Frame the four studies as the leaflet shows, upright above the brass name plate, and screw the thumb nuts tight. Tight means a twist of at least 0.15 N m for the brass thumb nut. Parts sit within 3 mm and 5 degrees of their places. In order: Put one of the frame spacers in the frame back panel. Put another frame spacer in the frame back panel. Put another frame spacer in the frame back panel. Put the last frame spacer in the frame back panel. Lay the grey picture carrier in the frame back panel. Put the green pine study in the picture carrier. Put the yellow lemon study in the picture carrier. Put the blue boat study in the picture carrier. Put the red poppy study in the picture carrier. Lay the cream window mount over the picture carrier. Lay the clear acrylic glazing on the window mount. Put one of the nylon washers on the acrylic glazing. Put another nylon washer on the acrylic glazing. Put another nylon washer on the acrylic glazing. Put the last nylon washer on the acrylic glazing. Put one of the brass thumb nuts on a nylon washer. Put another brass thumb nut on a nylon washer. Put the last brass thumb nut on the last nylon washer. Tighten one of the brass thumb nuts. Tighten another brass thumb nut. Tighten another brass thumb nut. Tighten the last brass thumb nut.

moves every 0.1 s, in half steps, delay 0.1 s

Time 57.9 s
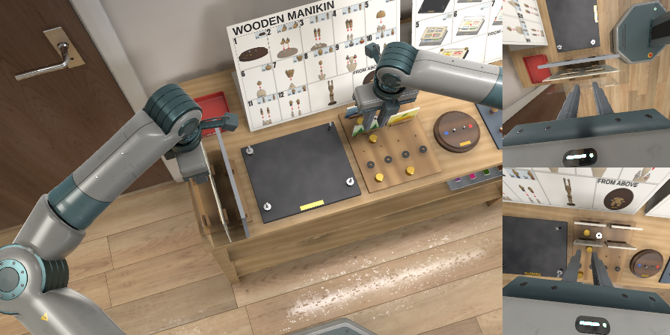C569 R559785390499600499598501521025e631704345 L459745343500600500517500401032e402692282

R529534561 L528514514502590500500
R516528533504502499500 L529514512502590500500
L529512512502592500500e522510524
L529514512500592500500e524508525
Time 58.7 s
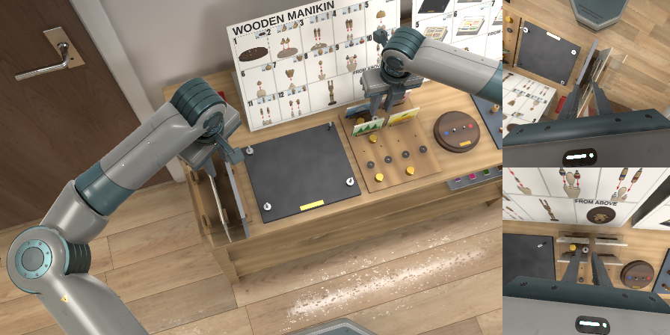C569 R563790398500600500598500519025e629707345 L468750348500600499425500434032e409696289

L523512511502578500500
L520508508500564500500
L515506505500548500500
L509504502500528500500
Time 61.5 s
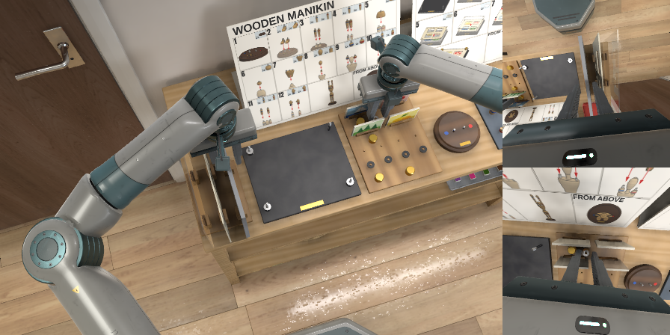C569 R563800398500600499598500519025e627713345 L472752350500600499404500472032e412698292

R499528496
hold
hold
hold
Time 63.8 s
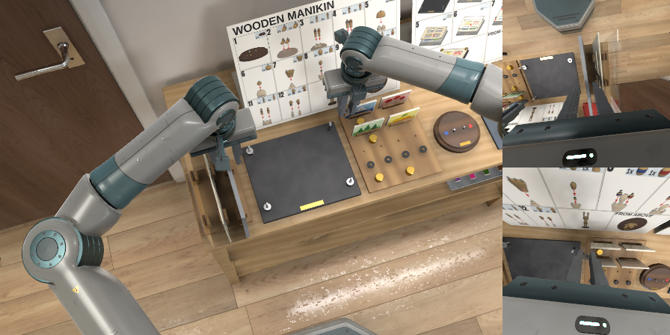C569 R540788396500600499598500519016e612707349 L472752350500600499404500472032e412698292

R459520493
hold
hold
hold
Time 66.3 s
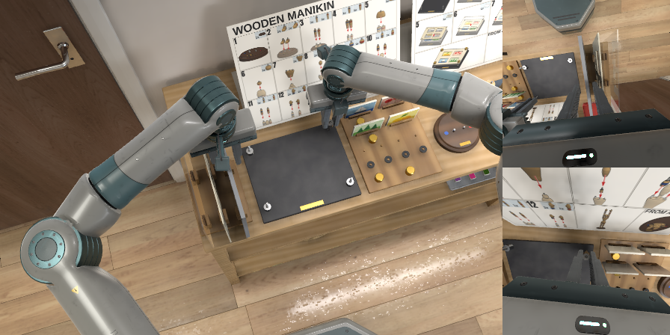C569 R532796392500600500598500519016e605712349 L472752350500600499404500472032e412697291

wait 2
R502500500
hold
R500502500
R500506500
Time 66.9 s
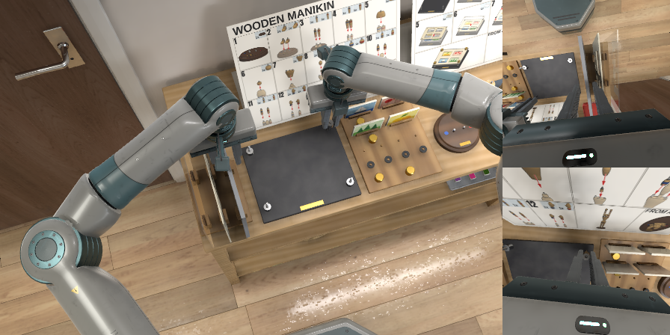C569 R533796392500600500598500519016e605712349 L472752350500600500404500472032e412697291

R500508498
R500510498
R501512498
R501514498
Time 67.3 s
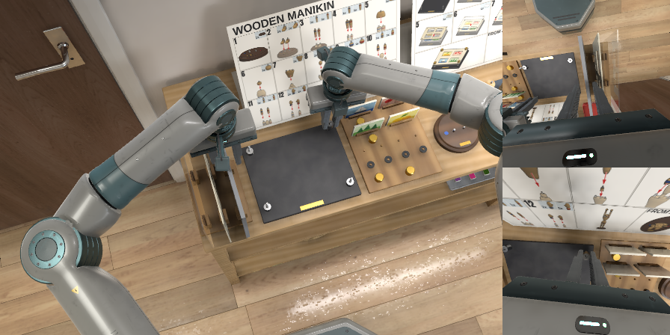C569 R533798392500600500598500519016e604713349 L472752350500600499404500472032e412697291

R501514498
R501514498
R500514498
R500512498
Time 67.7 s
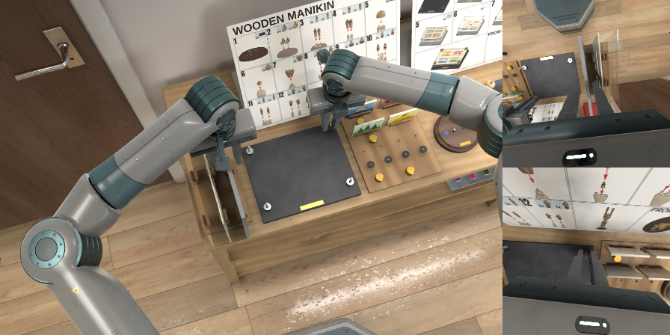C569 R533801392500600500598500519016e604715349 L472752350500600499404500472032e412697291

R500512498
R500512498
hold
hold
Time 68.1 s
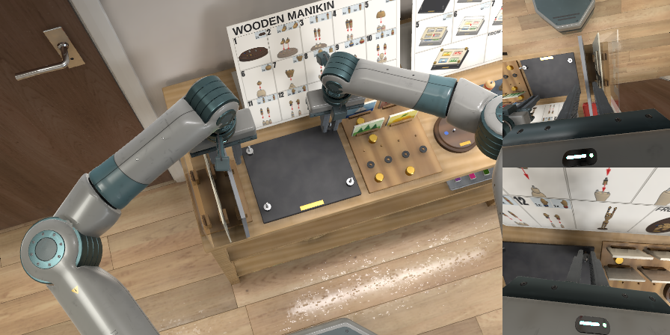C569 R533803392500600500598500519016e604716349 L472752350500600499404500472032e412697291

hold
hold
R501500498500500500515
R501498498500500500508
hold
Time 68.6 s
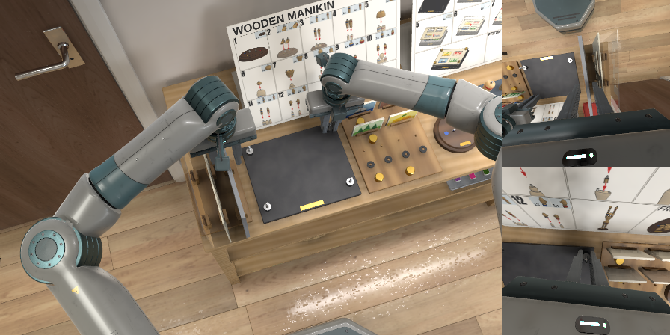C569 R533803392500600500598500519031e604716349 L472752350500600499404500472032e412697291

hold
hold
R500498498
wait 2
R501486498
R501462498e497476503
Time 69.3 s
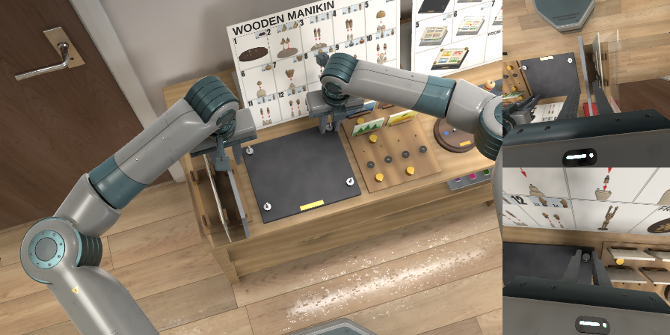C569 R532803392500600500598500519024e604716349 L472752350500600499404500472032e412697291

R505430497
R513404493
R535396483500498500500
R567402472500496500500
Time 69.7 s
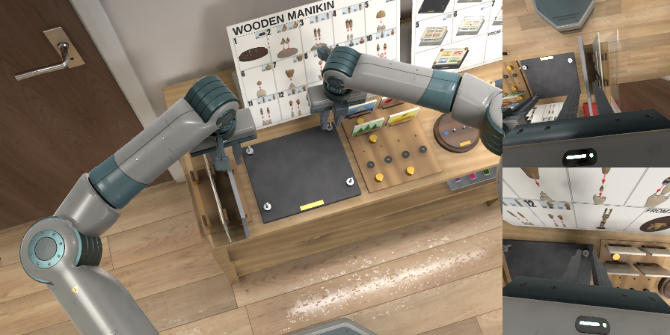C569 R534793392500600500598500519024e608709349 L472752350500600499404500472032e412697291

R596414461500494500500
R615424454498492500500e616456477 Le502502501
R620430451498492499500
R620434451498490499500
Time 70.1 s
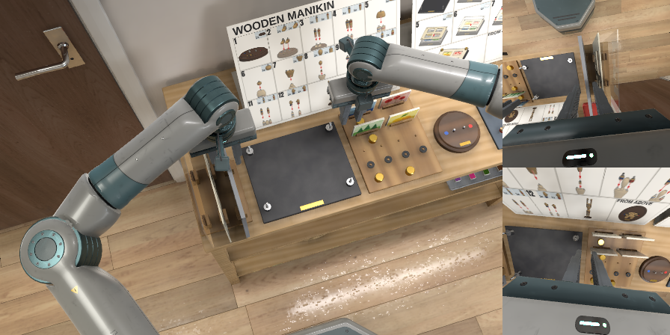C569 R548779387499600501597500523024e626701346 L472752350500600500404500472032e412697291

R609440456
R590450462498494499500
R563466473
R537480483
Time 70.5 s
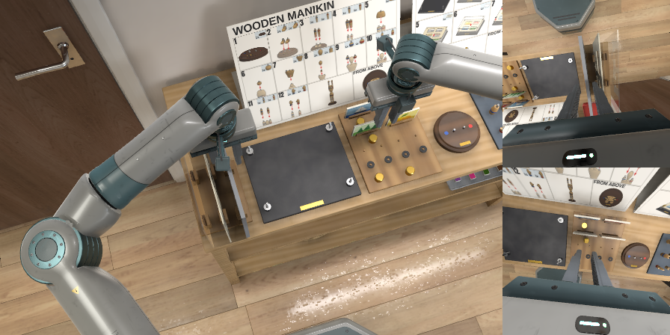C569 R563771381500600500596500526024e639698341 L472752350500600500404500472032e412697291

R516490490500498500500
hold
hold
hold
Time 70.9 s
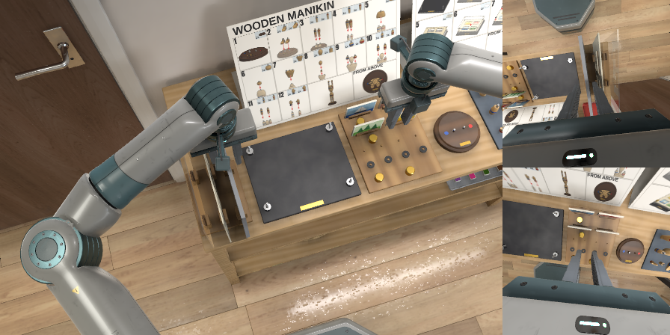C569 R568769379500600500596500528024e643697339 L472752350500600499404500472032e412697291

R500498498
hold
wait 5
L498514499502502500500
L494532501
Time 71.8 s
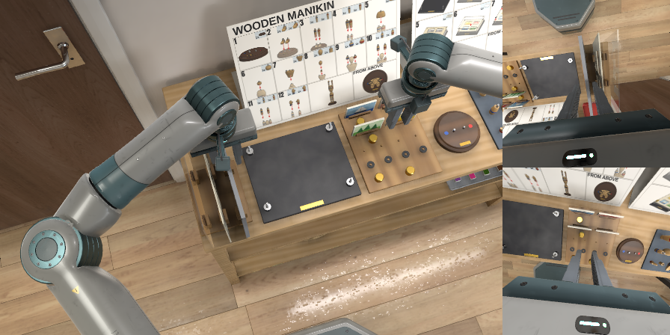C569 R568769379500600500596500528024e643697339 L472752350500600500404500472032e412697291

L494546501
L496552501
L498548499
L499538496
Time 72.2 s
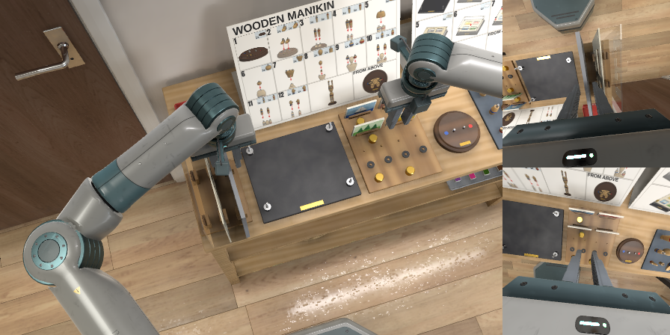C569 R568769379500600500596500528024e643697339 L471760351500600500404500473032e411702291

L499524496
hold
hold
L500500498
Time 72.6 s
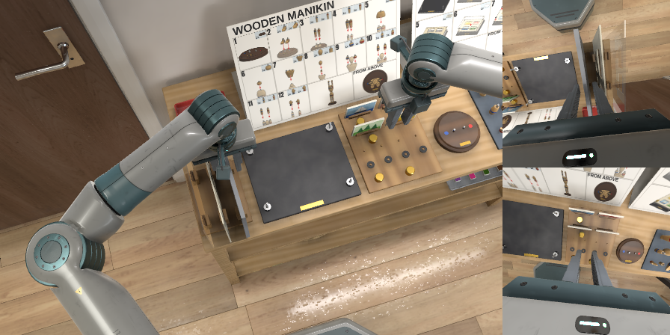C569 R568769379500600500596500528024e643697339 L471764351500600500404500473032e411704291

hold
hold
L500498498500500500468
hold
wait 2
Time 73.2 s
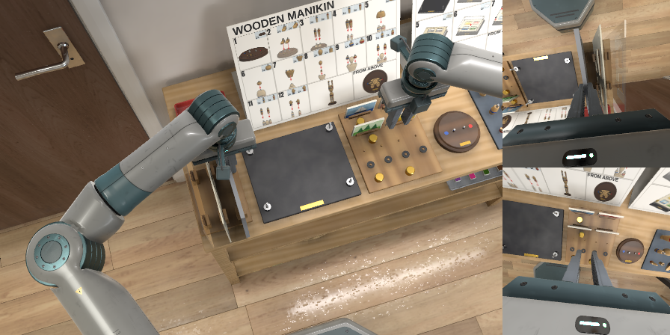C569 R568769379500600500596500528024e643697339 L471764351500600500404500472009e411704291

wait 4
L500476498
L500454498
L502428500502500500500
L509418502506496499500
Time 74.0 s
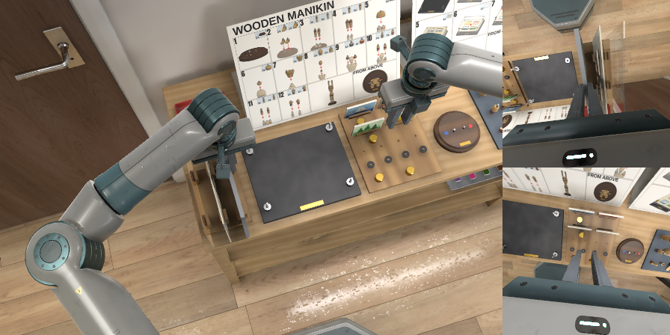C569 R568769379500600500596500528024e643697339 L471760351500600500404500473009e411701291

L538422514517488492500
L570432527531476482500
L592450534542466476500
L600464534549462472500
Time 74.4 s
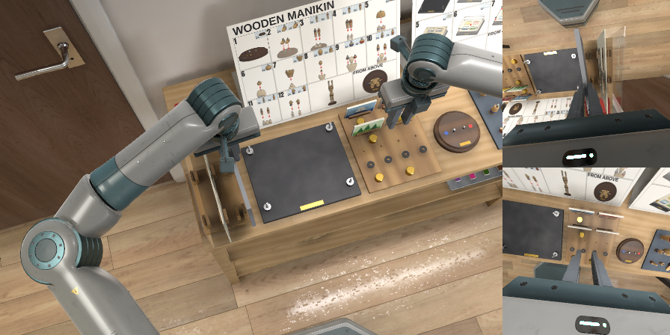C569 R568769379500600500596500528024e643697339 L478749354504599511407508465009e412697291

L600480524550460470500e498520499
L595494512552460469500e496536499
Re493498504 L588510498550460470500e498550499
L581520487550460470500
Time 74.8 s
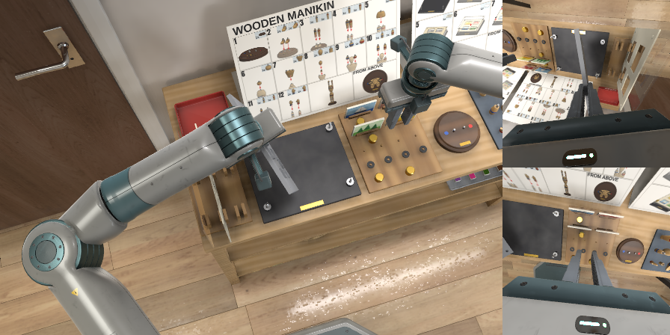C569 R568769379500600500596500528024e643697339 L491746358512592537417530452009e411700291

L575530480550460470500
L571532477552460467500
L564538477552460467500
L557540478552460467500
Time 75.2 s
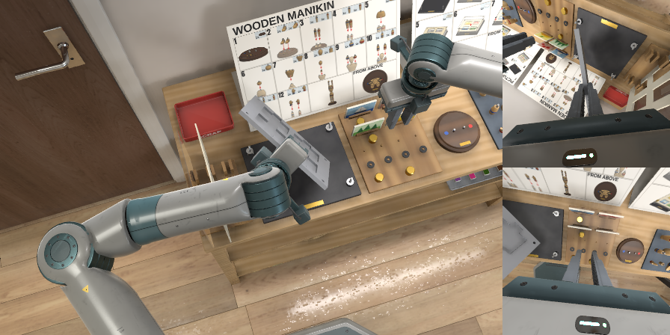C569 R568769379500600500596500528024e643696339 L505751356513573568438559448009e415716293

L549544480552460469500
L541548480552460469500
L532554480552460469500
L526560479552460469500
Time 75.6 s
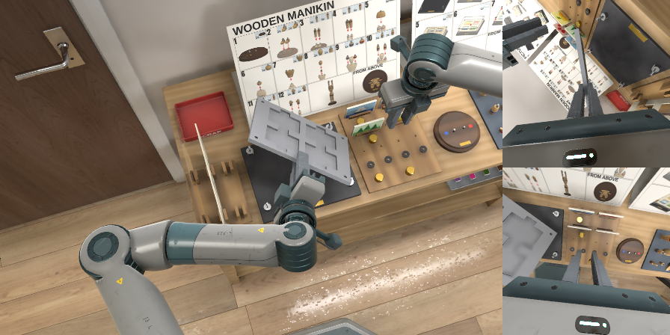C569 R568769379500600500596500528024e643696339 L512758354507551585458579456009e423734295

L522564478552460469500
L520566479553460471500e588654446
L515572478551462472500e585658424
L511580479545466475500e579658401
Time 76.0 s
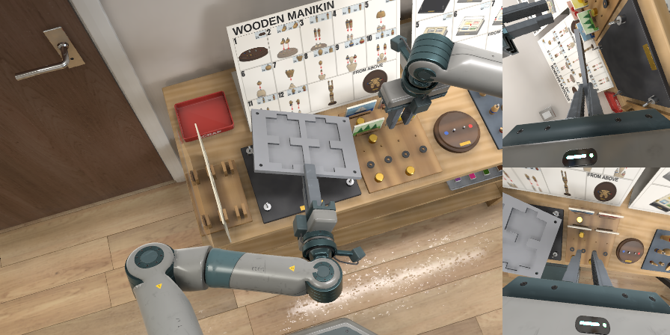C569 R568769379500600500596500528024e643696339 L515769352492525596481595474009e437758290

L506582482537474481500e565642392
L501582485530480487500e551610404
L498574490522484491500
L494562493517488492500
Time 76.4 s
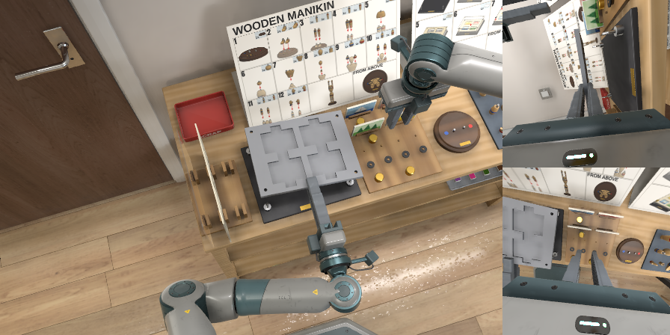C569 R568769379500600500596500528024e643696339 L517782349477505597496600493009e449782275

L497542497
R500498498
hold
hold
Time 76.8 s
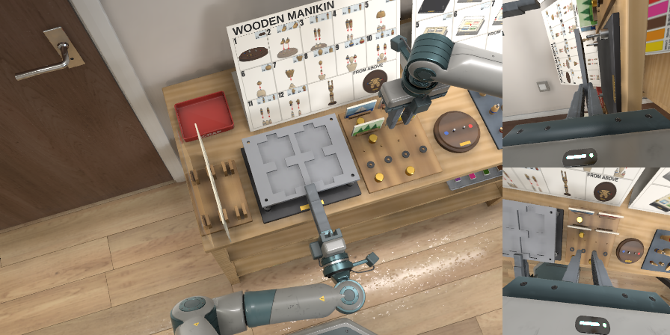C569 R568769379500600500596500528024e643696339 L517791349472500596499600500009e452788269

hold
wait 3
L498496499504500501500
hold
hold
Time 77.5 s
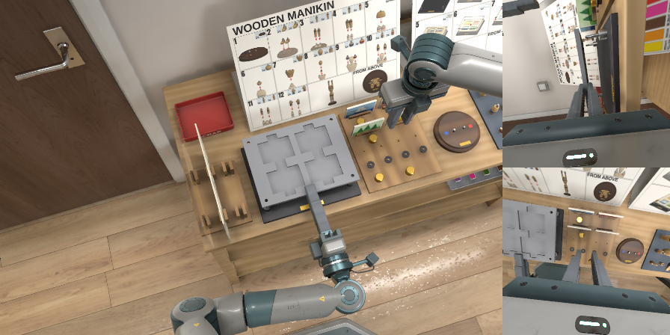C569 R568769379500600500596500528024e643696339 L517791349472499596499600501009e452788269

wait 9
L500498498
L499504496500498500500
L501508496
L501510496
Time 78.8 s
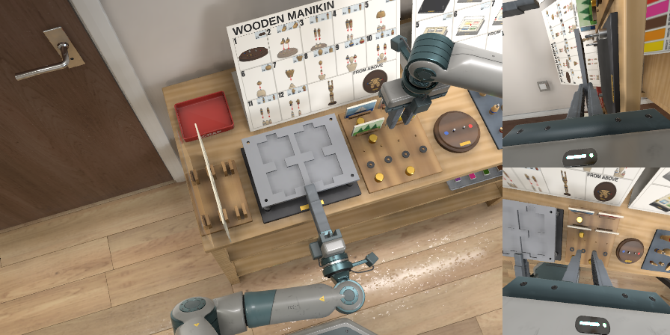C569 R568769379500600500596500528024e643696339 L517791349472499596499600501009e452788269

L499512496
L500512498502500500500
L500512498
L500512498
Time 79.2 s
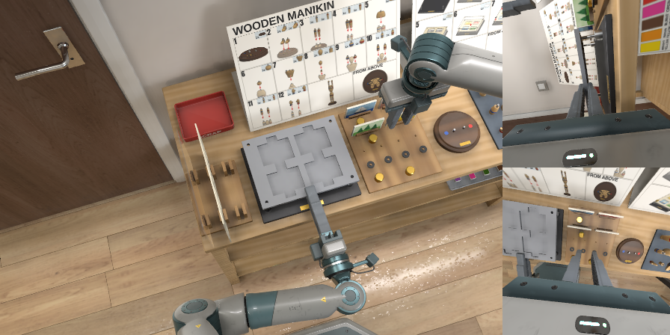C569 R568769379500600500596500528024e643696339 L517794349471499596499600500009e453789268

L499512496
L499512496
L498508499
hold
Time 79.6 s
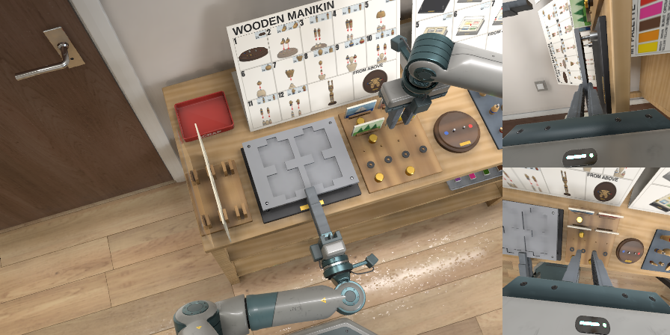C569 R568769379500600500596500528024e643696339 L517796348471499596500600500009e454789267

L498500499
hold
L499498496
hold
L501498498
